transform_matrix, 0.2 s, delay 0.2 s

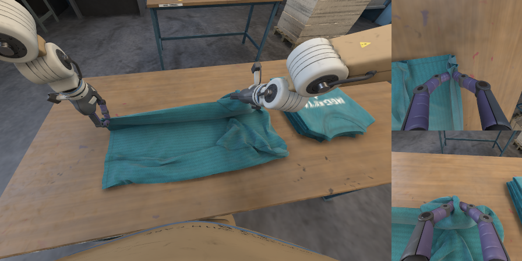R 527 -164 118, 76 12 -64, 16 -99 0, 2, tips 0 -10 147, 0 9 147. L 443 311 92, 25 4 -97, 95 16 25, 0, tips 0 -1 144, 0 -18 144. Base. Head 0 54. Camera 102 0 481, 59 0 -81, 0 -100 0
right matrix: 0.630 0.160 0.760 0.527 0.102 -0.987 0.123 -0.164 0.770 0.000 -0.639 0.118; gripper: 0.002; thumb: 0.000 -0.010 0.147; index: 0.000 0.009 0.147
left matrix: -0.163 0.955 0.249 0.443 0.987 0.157 0.043 0.311 0.002 0.252 -0.968 0.092; gripper: 0.000; thumb: 0.000 -0.001 0.144; index: 0.000 -0.018 0.144
base: 0.000 0.000 0.000
head: -0.002 0.941

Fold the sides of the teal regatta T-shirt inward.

right matrix: 0.612 0.152 0.776 0.507 0.095 -0.988 0.118 -0.168 0.785 0.002 -0.619 0.105; gripper: 0.000; thumb: 0.000 0.017 0.131; index: 0.000 -0.027 0.123
left matrix: -0.163 0.948 0.273 0.420 0.987 0.156 0.044 0.306 -0.001 0.276 -0.961 0.082; thumb: 0.000 -0.020 0.132; index: 0.000 0.012 0.130
head: -0.003 0.941
